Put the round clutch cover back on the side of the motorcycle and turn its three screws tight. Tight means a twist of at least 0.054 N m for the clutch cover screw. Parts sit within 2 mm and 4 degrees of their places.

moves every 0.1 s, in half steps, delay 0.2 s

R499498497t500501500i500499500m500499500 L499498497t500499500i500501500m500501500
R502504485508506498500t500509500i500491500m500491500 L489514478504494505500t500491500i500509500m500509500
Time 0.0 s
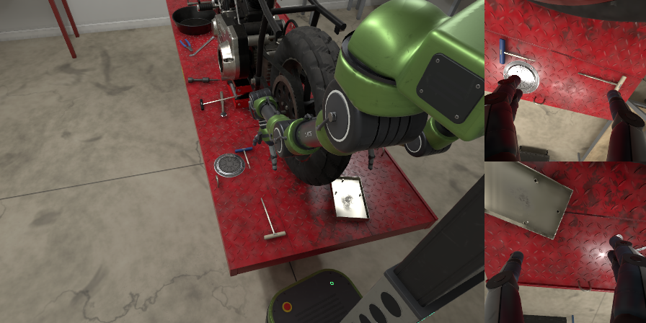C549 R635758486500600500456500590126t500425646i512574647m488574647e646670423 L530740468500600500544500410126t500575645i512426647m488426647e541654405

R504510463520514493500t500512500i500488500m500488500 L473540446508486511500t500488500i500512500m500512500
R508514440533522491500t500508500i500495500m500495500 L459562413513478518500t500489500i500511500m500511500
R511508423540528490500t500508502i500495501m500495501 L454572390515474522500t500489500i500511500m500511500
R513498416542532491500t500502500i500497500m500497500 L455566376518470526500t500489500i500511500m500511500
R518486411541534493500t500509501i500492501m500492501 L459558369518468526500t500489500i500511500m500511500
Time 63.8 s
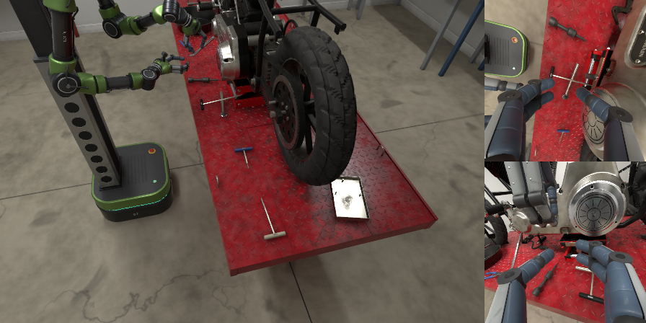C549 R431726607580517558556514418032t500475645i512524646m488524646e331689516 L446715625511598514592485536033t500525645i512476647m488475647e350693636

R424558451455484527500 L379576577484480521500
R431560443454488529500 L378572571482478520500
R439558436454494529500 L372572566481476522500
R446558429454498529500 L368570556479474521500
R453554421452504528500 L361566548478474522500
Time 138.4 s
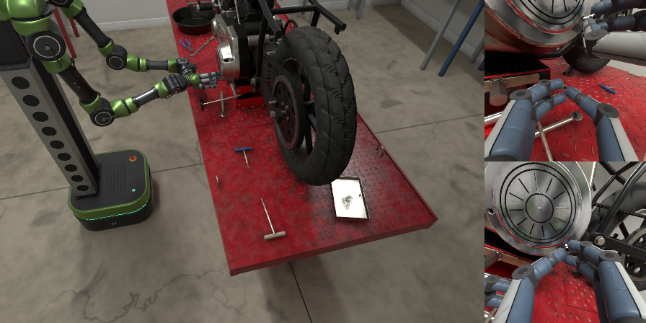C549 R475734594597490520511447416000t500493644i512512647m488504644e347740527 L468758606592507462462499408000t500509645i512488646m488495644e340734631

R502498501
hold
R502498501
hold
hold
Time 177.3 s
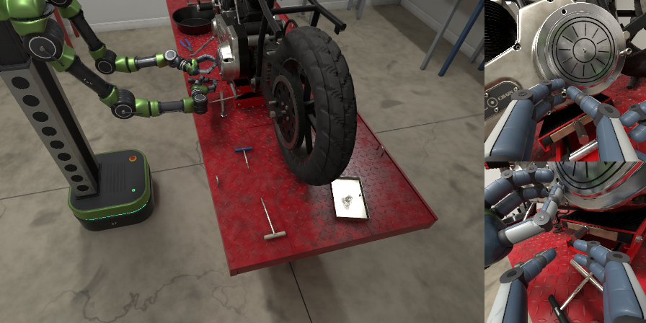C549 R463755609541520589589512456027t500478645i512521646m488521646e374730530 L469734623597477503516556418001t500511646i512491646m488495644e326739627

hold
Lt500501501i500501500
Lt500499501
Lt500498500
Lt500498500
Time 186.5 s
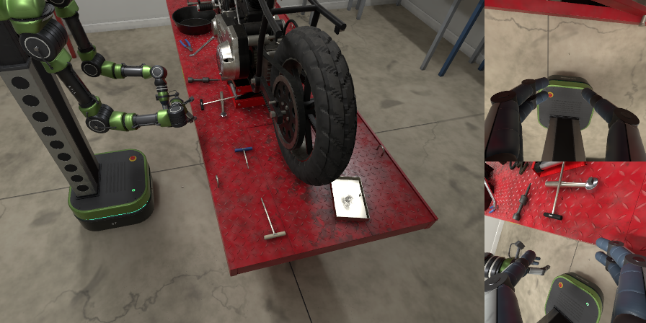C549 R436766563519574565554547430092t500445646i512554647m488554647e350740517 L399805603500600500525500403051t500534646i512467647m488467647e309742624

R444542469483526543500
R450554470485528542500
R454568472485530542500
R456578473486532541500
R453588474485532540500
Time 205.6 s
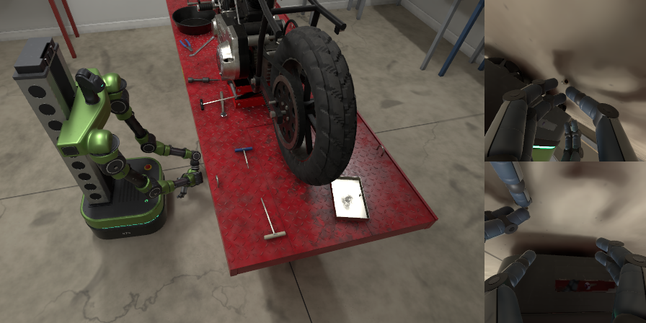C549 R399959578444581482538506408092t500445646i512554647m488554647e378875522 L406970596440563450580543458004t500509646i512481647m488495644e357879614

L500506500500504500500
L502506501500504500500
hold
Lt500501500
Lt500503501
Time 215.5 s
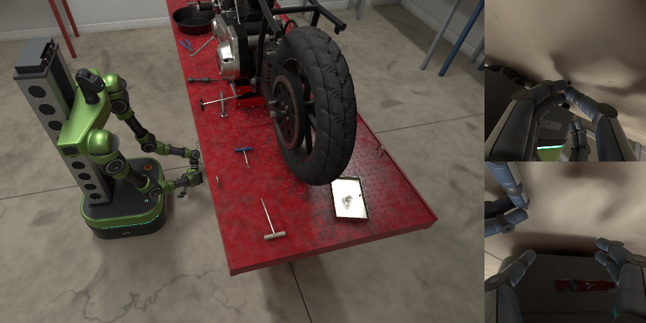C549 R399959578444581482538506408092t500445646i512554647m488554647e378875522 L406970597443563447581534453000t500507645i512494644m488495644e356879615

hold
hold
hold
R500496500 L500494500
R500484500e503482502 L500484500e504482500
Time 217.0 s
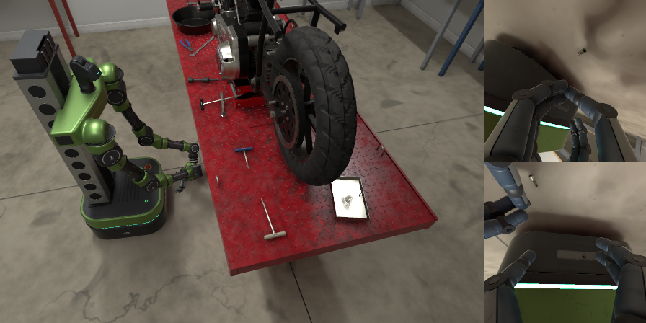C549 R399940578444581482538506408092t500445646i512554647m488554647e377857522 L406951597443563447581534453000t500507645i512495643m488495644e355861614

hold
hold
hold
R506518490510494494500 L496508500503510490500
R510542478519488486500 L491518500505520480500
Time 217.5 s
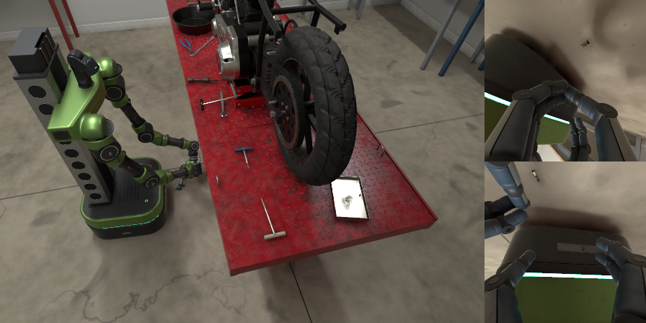C549 R399937578444581482538506408092t500445646i512554647m488554647e378852522 L406947597443563447581534453000t500507645i512495643m488495644e356856615

R514560471528484479500 L487526502507528472500
R513566468530482475500 L487530502507532467500
R513568468531480474500 L487530502508534465500
R513568468531480474500 L488530500508534465500
R513566468531480474500 L493528501509534464500
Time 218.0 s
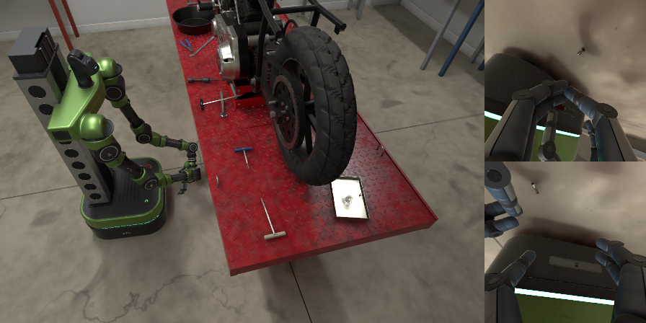C549 R401945574454588490546514412092t500445646i512554647m488554647e377853520 L404952597446572457578525443000t500507645i512495643m488495644e353857613

R510562469528480474500 L493528501509534464500
R507544479521486479500 L496526503509534464500
R504526489 L497524501510534466500
R503510495506496494500 L501522503510534466500
L502520501510534466500
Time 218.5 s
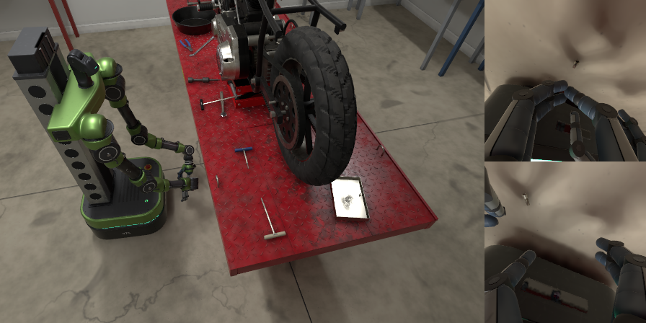C549 R404957569469595502559521422092t500445646i512554647m488554647e376854516 L403958598458587475566510426000t500507645i512495643m488495644e346858611

L502516501508534465500
L503514502508534465500
L502512501510536466500
L504512500510536466500
L505510498510536466500
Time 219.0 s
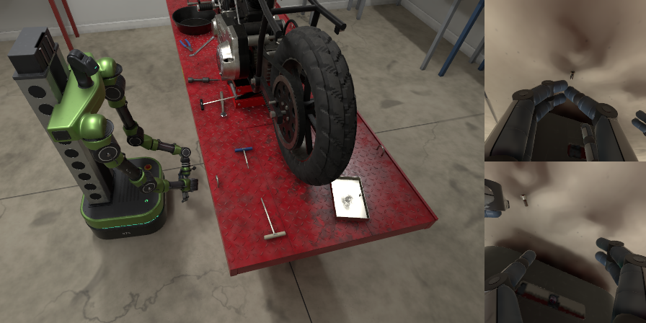C549 R404958569470595503560521423092t500445646i512554647m488554647e376854516 L404962599472595487551503414000t500507645i512495643m488495644e341859609

L505508498510536466500
L506504497510536466500
L506502497509534468500
L506500497506524476500
hold
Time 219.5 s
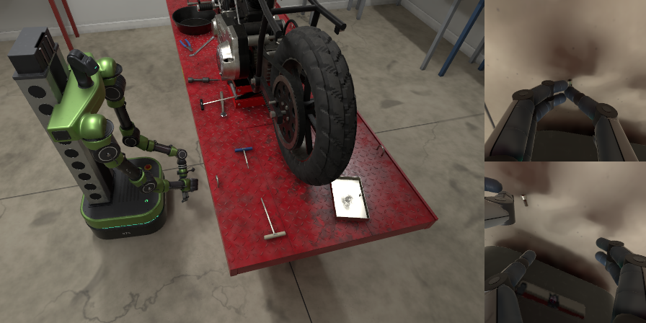C549 R404958569470595503560521423092t500445646i512554647m488554647e376854516 L405963599492600498530500404000t500507645i512495643m488495644e335859608

L501500498501506494500
hold
hold
L500498500
hold
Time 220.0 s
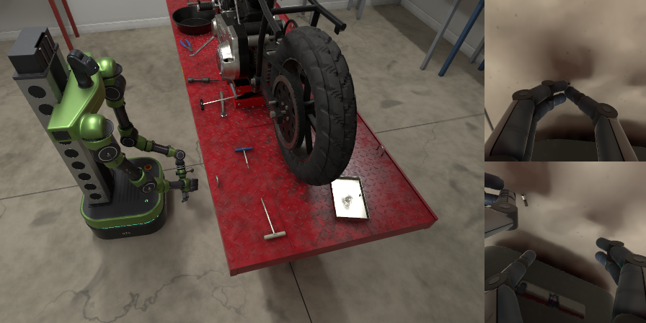C549 R404958569470595503560521423092t500445646i512554647m488554647e376854516 L406964598500600500521500402000t500507645i512495643m488495644e332859608

hold
Lt500503501i500497501m500497501
Lt500519506i500481507m500481507
Lt500541507i500459509m500456508
Lt500556501i500447505m500450504
Lt500549494i500454498m500453496
Li500467494m500468494
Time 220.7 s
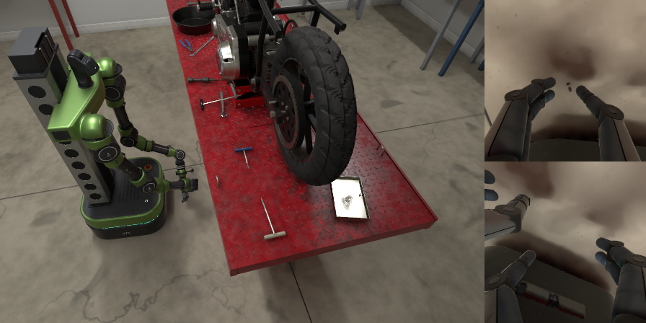C549 R404958569470595503560521423092t500445646i512554647m488554647e376854516 L406964598500600500521500402051t500535652i512468652m488467653e332859608

hold
Lm500492497
hold
Lt500491500i500508499m500507499
Lt500488500i500512500m500511500
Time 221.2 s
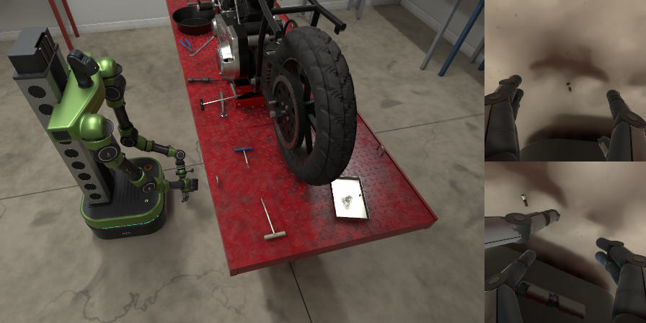C549 R404958569470595503560521423092t500445646i512554647m488554647e376854516 L406964598500600500521500402126t500574645i512427647m488427647e332859608

Lt500488500i500511500m500511500
Lt500489500i500511500m500511500
Lt500489500i500511500m500511500
Lt500489500i500511500m500511500
Lt500489500i500511500m500511500
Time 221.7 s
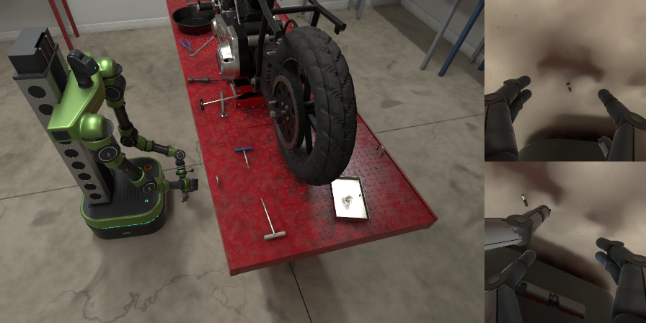C549 R404958569470595503560521423092t500445646i512554647m488554647e376854516 L406964598500600500521500402099t500558646i512442647m488442647e332859608

Lt500489495i500511496m500511496
Lt500489491i500511492m500511492
Lt500487485i500513486m500513486
Lt500488488i500512487m500512487
Lt500489493i500511492m500511492
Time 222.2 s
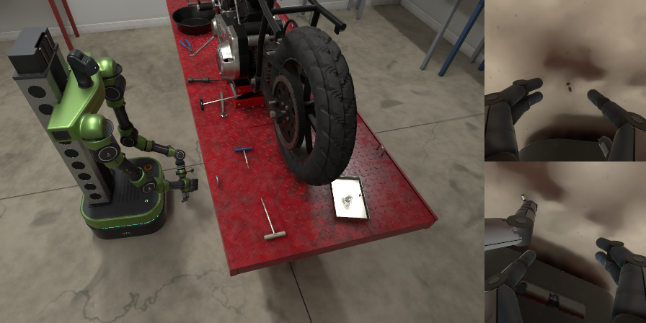C549 R404958569470595503560521423092t500445646i512554647m488554647e376854516 L406964598500600500521500402062t500540639i512461641m488461641e332859608

Lt500490497i500510497m500510497
Lt500492499m500511499
Li500506500m500505500
Lt500495500i500505500m500505500
Lt500495498i500504499m500503499
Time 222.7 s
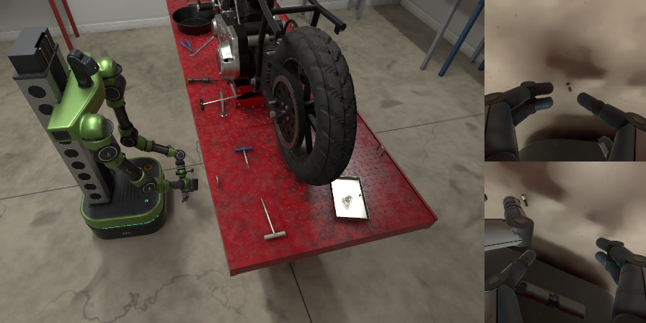C549 R404958569470595503560521423092t500445646i512554647m488554647e376854516 L406964598500600500521500402030t500524629i512477631m488478631e332859608

Lt500497500i500503500m500502500
Lt500495498i500504498m500504498
Lt500501501i500501500m500500501
Lt500501501
Li500499501m500499501
hold
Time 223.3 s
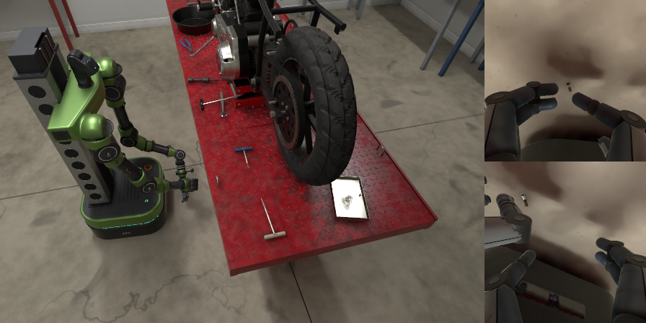C549 R404958569470595503560521423092t500445646i512554647m488554647e376854516 L406964598500600500521500402021t500519629i512482630m488481631e332859608

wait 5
L499516497500508500500
L501532494500514500500
L501546489500520500500
L502550488500522500500
L501542489
L501532494500510500500
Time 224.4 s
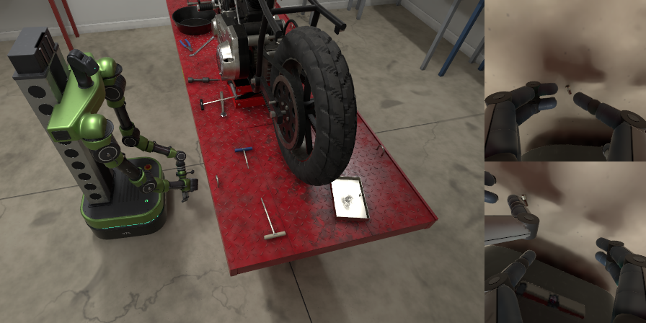C549 R404958569470595503560521423092t500445646i512554647m488554647e376854516 L406967598500600500516500401021t500520629i512482631m488482631e335859608

L501524498
L498518499
L498512499
hold
L500502500
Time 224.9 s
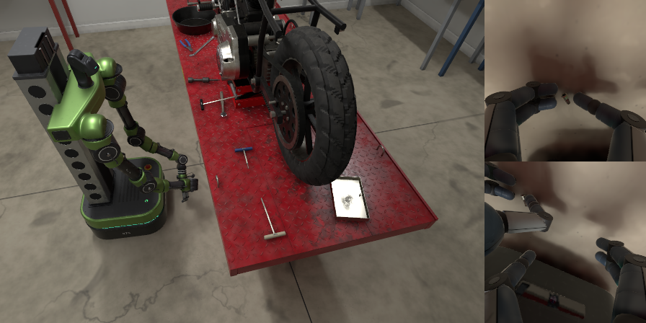C549 R404958569470595503560521423092t500445646i512554647m488554647e376854516 L407974596500600500509500400021t500520629i512482631m488482631e343859609

hold
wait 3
L502500501
L502502501
hold
L500502500
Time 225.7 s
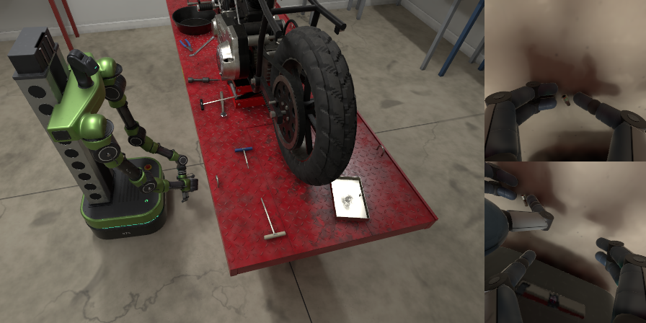C549 R404958569470595503560521423092t500445646i512554647m488554647e376854516 L407975596500600500509500400021t500520629i512482631m488482631e344858609

L500502500
L500502500
L500504500
L502504501
hold
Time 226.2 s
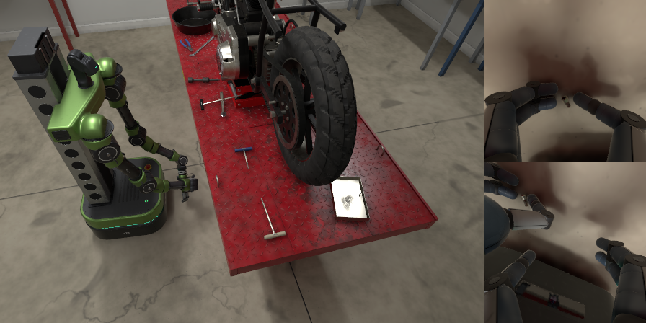C549 R404958569470595503560521423092t500445646i512554647m488554647e376854516 L407975596500600500509500400021t500519629i512482631m488482631e345858609

hold
Lt500501501
hold
hold
Lt500501502
hold
hold
hold
L502504501t500502502
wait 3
Lt500496501i500505500m500505500
hold
Lt500496501i500505500m500505500
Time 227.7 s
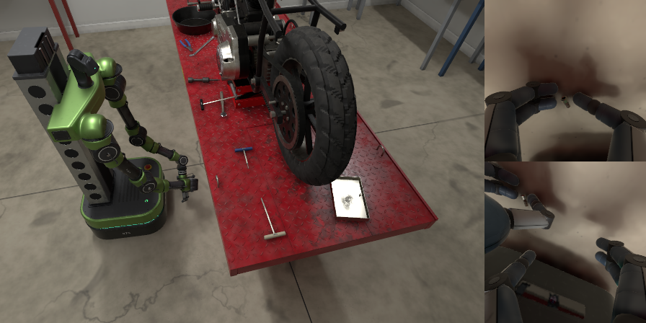C549 R404958569470595503560521423092t500445646i512554647m488554647e376854516 L407976596500600500509500400020t500519629i512482631m488482631e345858609

Lt500495501i500505500m500505500
Lt500495500i500505500m500505500
Lt500495500i500505500m500505500
Lt500495500i500505500m500506500
Li500505500m500506500
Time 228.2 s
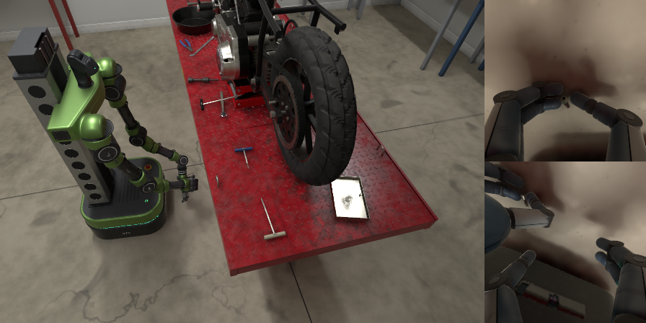C549 R404958569470595503560521423092t500445646i512554647m488554647e376854516 L407976596500600500509500400009t500515629i512489631m488489631e345858609

Lt500496501i500504500
Lt500499499i500501499m500501498
Lt500497498i500501498m500502497
hold
Lt500496499i500501499m500503499
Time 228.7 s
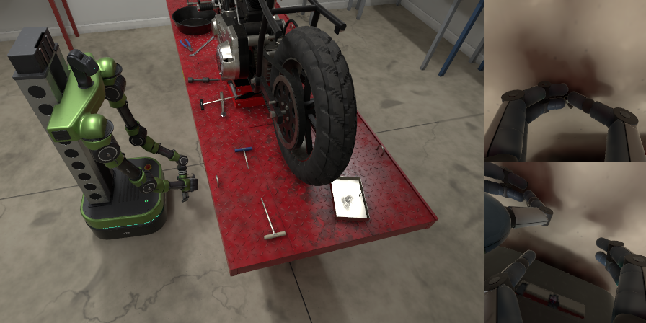C549 R404958569470595503560521423092t500445646i512554647m488554647e376854516 L407976596500600500509500400001t500512629i512495630m488493631e346858609

hold
Lt500498500
hold
hold
L497498501
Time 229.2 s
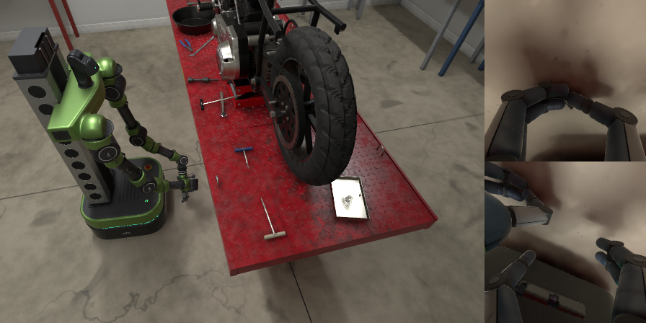C549 R404958569470595503560521423092t500445646i512554647m488554647e376854516 L407976596500600500509500400000t500510628i512496629m488493631e346858609

L497492501
L497488501
L499484502
L500482500t500498499m500504497
L500480500
hold
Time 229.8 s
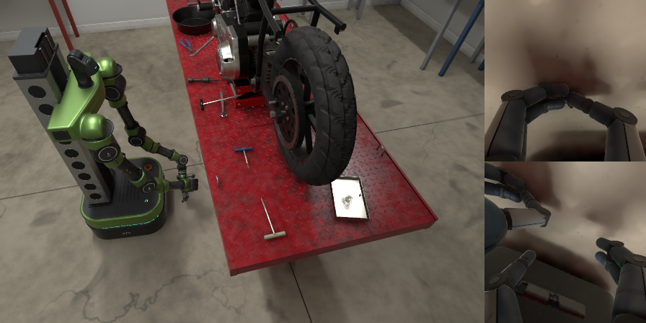C549 R404958569470595503560521423092t500445646i512554647m488554647e376854516 L407974597500600500509500400000t500510629i512496629m488493631e344859609

hold
hold
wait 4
R500494500e500496500 L500494500
R500480500e500482500 L500480500e500482500
R500462500e498464499 L500462500e500464500
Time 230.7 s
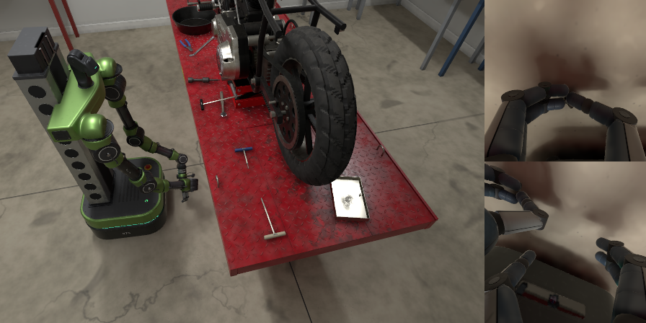C549 R404958569470595503560521423092t500445646i512554647m488554647e376854516 L407972597500600500509500400000t500510628i512496629m488493631e341859609

R500448500e498450499 L500448500e500450500
R498446499e502442501 L499444502e504442500
R498454499e502450501 L499454502e504452500
L500470500
L500486500
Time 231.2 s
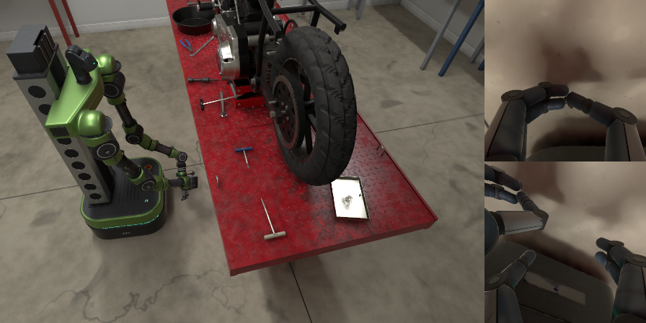C549 R404951569470595503560521423092t500445646i512554647m488554647e376848516 L407966597500600500509500400000t500510628i512496629m488493631e341853609

hold
hold
hold
hold
B495504503
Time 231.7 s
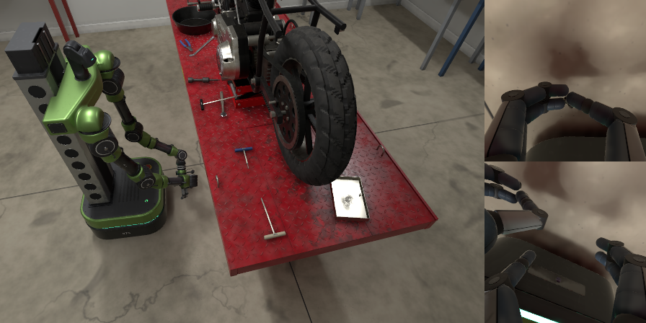C549 R404948569470595503560521423092t500445646i512554647m488554647e376844516 L407962597500600500509500400000t500510628i512496629m488493631e341849609

B485513509
B472523516
B463531521
B460533523
B463531522
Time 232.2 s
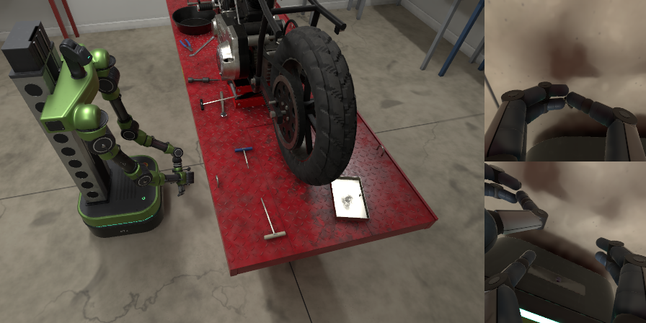C549 R395948576469595502562522425092t500445646i512554647m488554647e370844521 L397962604500600500512501401000t500510628i512496629m488493631e334849613

B472523517
B485512509
hold
hold
hold
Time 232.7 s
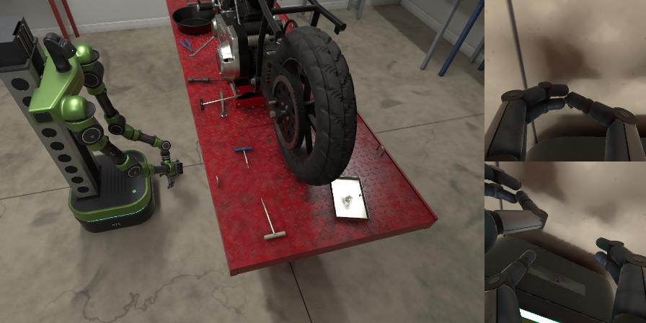C549 R377948590470595500567521429092t500445646i512554647m488554647e354844535 L378962618500600500518500402000t500510628i512496629m488493631e312849624

hold
hold
hold
hold
R500498500 L500498500
R500492500e500492500 L500492500e500492500
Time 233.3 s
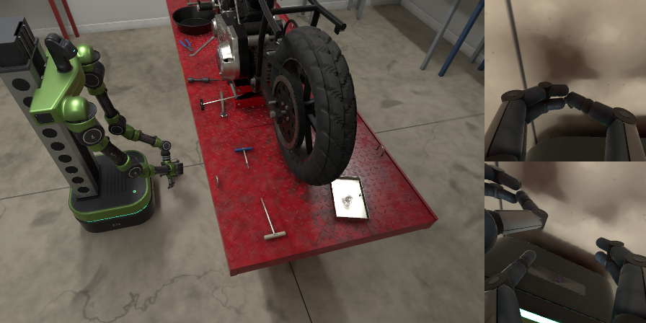C549 R378948589470595500567521429092t500445646i512554647m488554647e354844534 L378962617500600500517500402000t500510628i512496629m488493631e312849623

R500482500e500482500 L500482500t500499500m500505496e500482500
R500468500e502468501 L500468500e502468501
R500454500e500456500 L500454500e500456500
R500440500e495450497 L500440500e496448500
R498432499e492446493 L500432500e491444500
R498430499e492444493 L500430500e491442500
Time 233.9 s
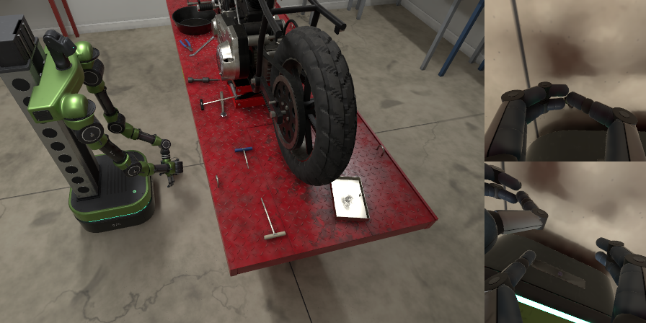C549 R378943589470595500567521429092t500445646i512554647m488554647e354841534 L378957617500600500517500402000t500510629i512496629m488493631e312845623

R498434499e495442497 L498434499e496440500
R500438500e500440500 L498438499e498440499
R500438500e502440501 L498438499e500440500
R500438500e502440501 L500438500e500440500
R500440500e502440501 L500440500e502440501
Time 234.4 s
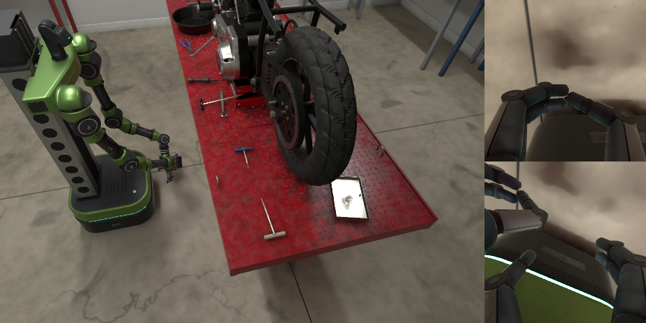C549 R377929589470595500567521429092t500445646i512554647m488554647e353828533 L378944617500600500518500402000t500510629i512496629m488493631e310832623

R500440500e500440500 L500440500e500440500
R500442500e502440501 L500442500e502442501
R500440500e500442500 L500440500e500442500
R500442500e502442501 L500442500e502442501
R500442500e502442501 L500442500e502442501
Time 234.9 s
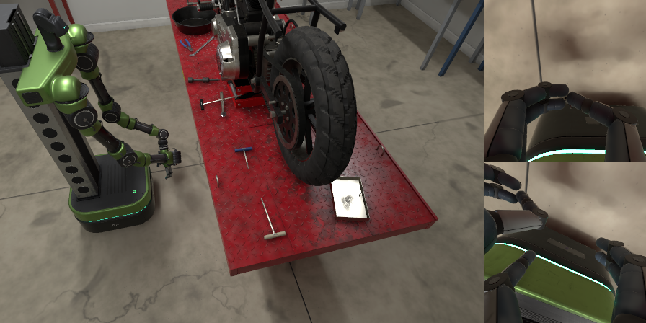C549 R378919589470595500567521429092t500445646i512554647m488554647e353819533 L378934617500600500517500402000t500510629i512496629m488493631e310823623

R498442499e502442501 L500442500e502442501
R500442500e502440501 L500442500e502442501
R500442500e502440501 L500440500e502442501
R500442500e502440501 L500442500e502442501
R500442500e502440501 L500442500e502442501
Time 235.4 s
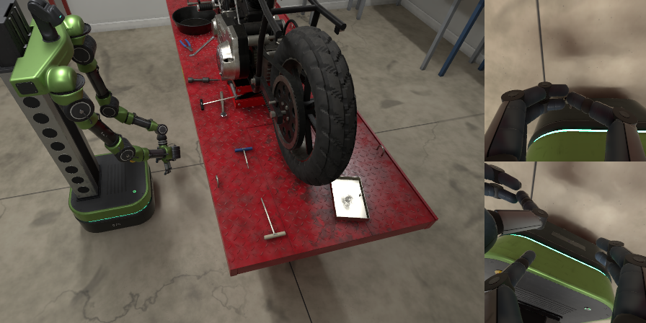C549 R378907589470595500567521429092t500445646i512554647m488554647e353806533 L378922617500600500517500402000t500510629i512496629m488493631e310810623

R498442499e502442501 L498442499e502442501
R498446499e505440503 L498446499e504440500
R498454499e511436509 L498454499e512440502
R500466500e511450509 L500466500e512454502
Re508468507
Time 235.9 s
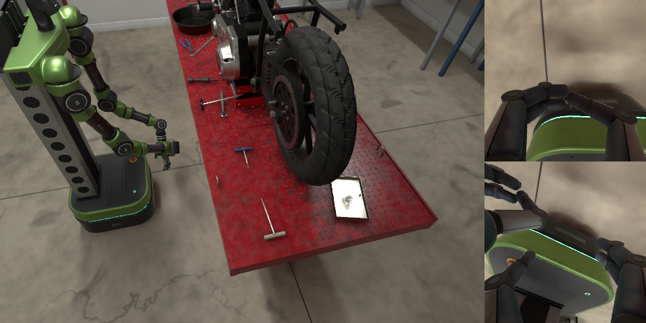C549 R378898589470595500567521429092t500445646i512554647m488554647e353797533 L378912617500600500517500402000t500510629i512496629m488493631e310801623

hold
hold
hold
hold
hold
R498494499 L498494499
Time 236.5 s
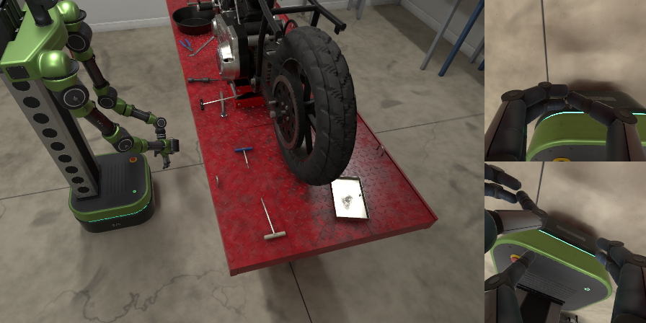C549 R378895589470595500567521429092t500445646i512554647m488554647e354791534 L378909617500600500517500402000t500510629i512496629m488493631e312796623

R498486499e500488500 L498488499e500488500
R498476499e500476500 L498476499e500476500
R500462500e503460502 L500462500e504460500
R500450500e502450501 L500448500e500450500
R500436500e496446495 L500436500e494444499
R498430499e492444493 L500430500e491442500
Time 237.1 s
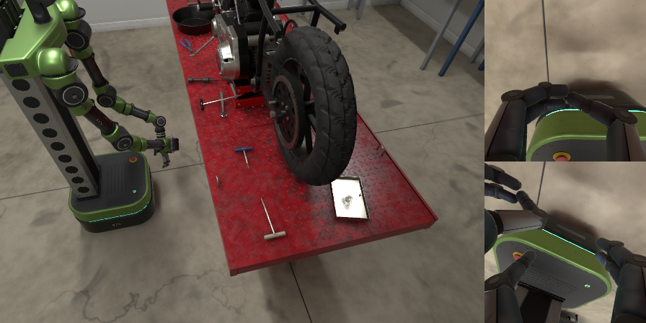C549 R378891589470595500567521429092t500445646i512554647m488554647e354788534 L378905617500600500517500402000t500510629i512496629m488493631e312793623

R498428499e492444493 L498428499e492442498
R498432499e495442497 L498432499e496440500
R500436500e500440500 L498436499e498440499
R500438500e500440500 L500438500e500440500
R500440500e502440501 L500440500e502440501
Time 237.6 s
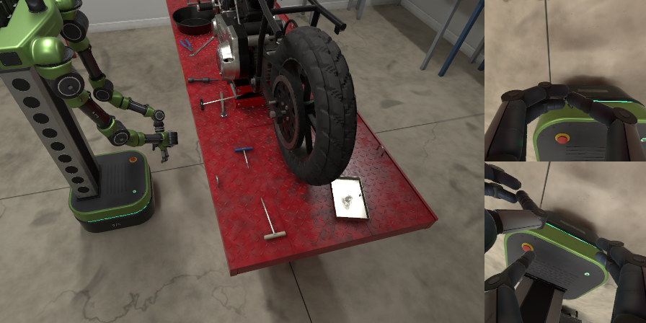C549 R378878589470595500567521429092t500445646i512554647m488554647e353778533 L378893617500600500517500402000t500510629i512496629m488493631e310782623

R500440500e502440501 L500440500e502440501
R498442499e503440502 L498442499e503440499
R500440500e502440501 L500440500e502440501
R498438499e500440500 L498438499e500440500
R500438500e500440500 L500438500e500440500
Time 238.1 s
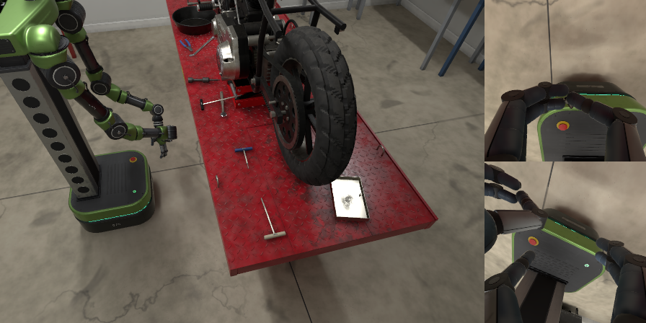C549 R378867589470595500567521429092t500445646i512554647m488554647e353767533 L378881617500600500517500402000t500510629i512496629m488493631e310771623

R498438499e500440500 L498438499e500440500
R498440499e503440502 L500440500e503440499
R498440499e502440501 L500440500e502440501
R498442499e503440502 L500442500e503440499
R500440500e503440502 L498442499e502440501
